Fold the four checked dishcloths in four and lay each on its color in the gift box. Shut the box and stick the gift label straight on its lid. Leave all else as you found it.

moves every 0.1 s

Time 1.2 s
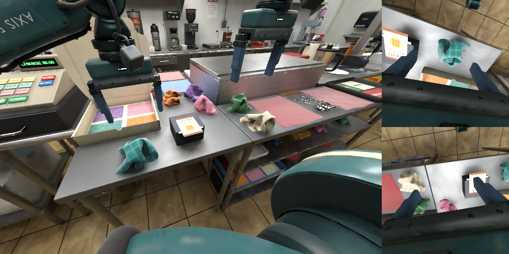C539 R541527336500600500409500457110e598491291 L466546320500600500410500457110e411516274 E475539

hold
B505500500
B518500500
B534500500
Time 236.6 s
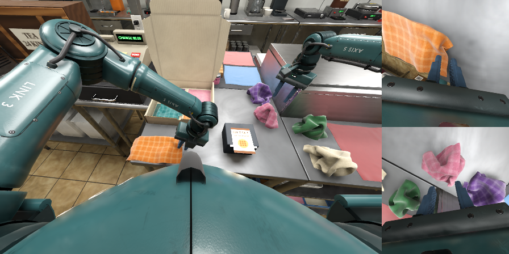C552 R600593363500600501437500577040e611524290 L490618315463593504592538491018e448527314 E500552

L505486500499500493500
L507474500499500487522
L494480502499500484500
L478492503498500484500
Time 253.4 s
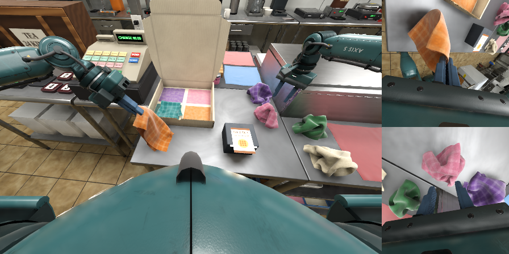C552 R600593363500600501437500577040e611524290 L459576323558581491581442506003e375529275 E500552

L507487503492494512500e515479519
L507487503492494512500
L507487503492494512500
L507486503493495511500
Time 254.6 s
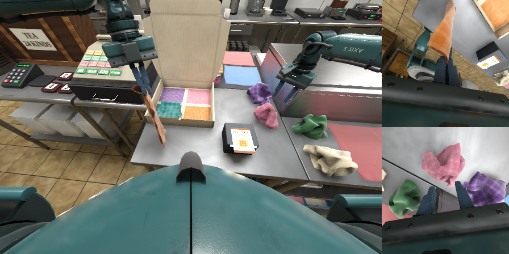C552 R600593363500600501437500577040e611524290 L469558326515594470591498541003e402506296 E500552

L503489502500488503500
L502490502501487501500
L502490503501487501500
L503490504501487501500
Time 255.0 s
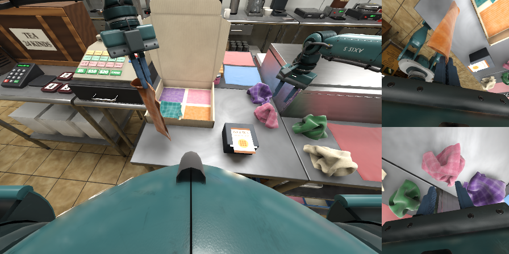C552 R600593363500600501437500577040e611524290 L470553328517595473582501558003e403503295 E500552

L503490504502487501500
L503490504502486501500
L502491503501486502500e501489494
L503490503501487502500
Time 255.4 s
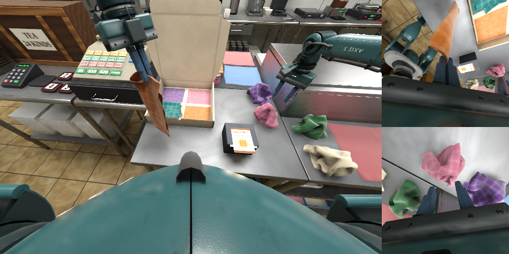C552 R600593363500600501437500577040e611524290 L471549329520596480568501573003e403500293 E500552

L503489503502487501500
L502489503502487501500
L501490503501487501500
L501494502501492501500
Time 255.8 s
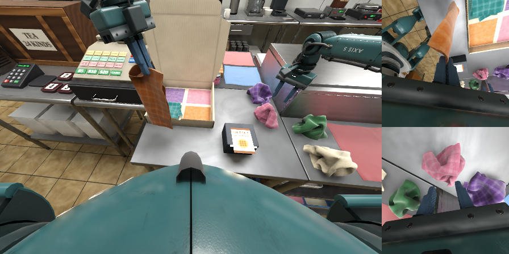C552 R600593363500600501437500577040e611524290 L472545330522597486553501585003e403496290 E500552

hold
L500500500500500500500
hold
hold
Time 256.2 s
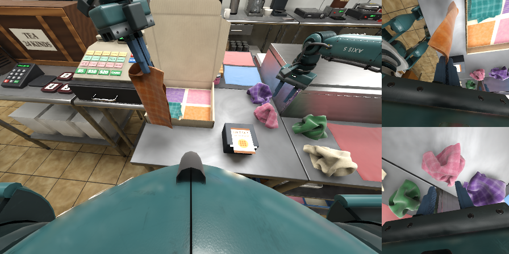C552 R600593363500600501437500577040e611524290 L472544331522597487551500586003e403496290 E500552

hold
hold
hold
hold
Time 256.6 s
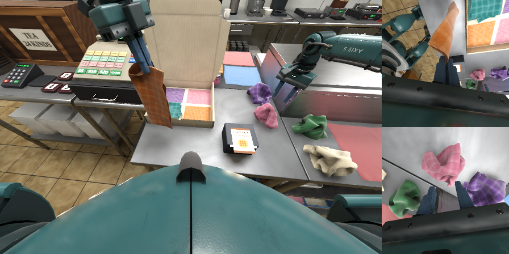C552 R600593363500600501437500577040e611524290 L472544331522597487551500586003e403496290 E500552

hold
hold
hold
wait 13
L503501506501505500500
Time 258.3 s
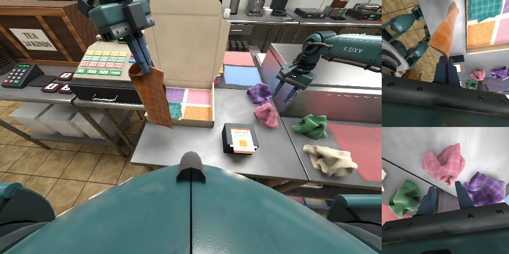C552 R600593363500600501437500577040e611524290 L472544331522597487551500586003e403496290 E500552

L505502512503510500500
L506503514503512501500
L507503514503512501500
L507502514504512500500
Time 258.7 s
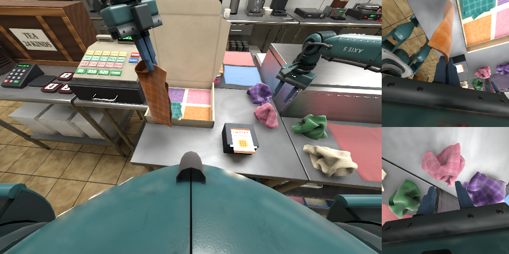C552 R600593363500600501437500577040e611524290 L475545336519597487565498576003e408497294 E500552

L506501513504512500500
L506501514503512501500
L507501515503512501500
L507502514503512500500
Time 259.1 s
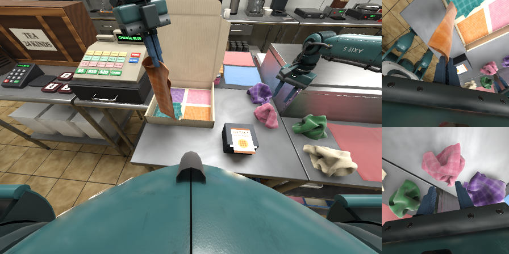C552 R600593363500600501437500577040e611524290 L478546342516598488577495563003e414499298 E500552

L506502514504512500500
L505501514504512500500
L506500514504512500500
L506501514503512501500
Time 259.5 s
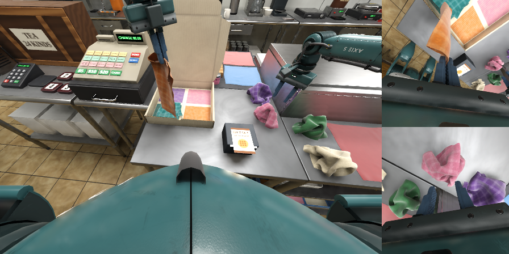C552 R600593363500600501437500577040e611524290 L480546348514599491588492548003e419500302 E500552

L506502513503513501500
L507502514504513500500
L507502514504512500500
L507501514503512501500
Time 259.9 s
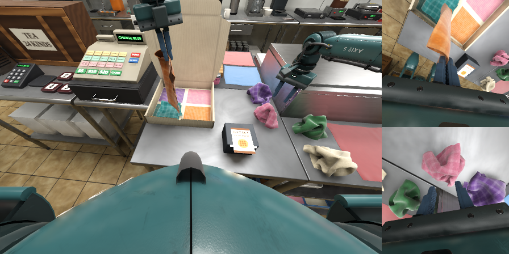C552 R600593363500600501437500577040e611524290 L483547354512599493595491530003e425502305 E500552

L506501514503512501500
L506502513503512500500
L506502514504512500500
L506501514504512501500
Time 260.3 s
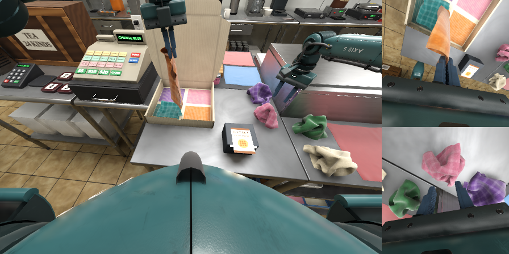C552 R600593363500600501437500577040e611524290 L485548360510599495599491514003e432504307 E500552

L507501515503512501500
L507502515503512500500
L506502513503512500500
L504500508503507500500
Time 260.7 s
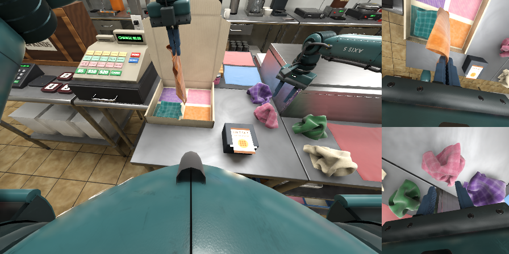C552 R600593363500600501437500577040e611524290 L488548367509600499599491493003e440507308 E500552

hold
hold
hold
hold
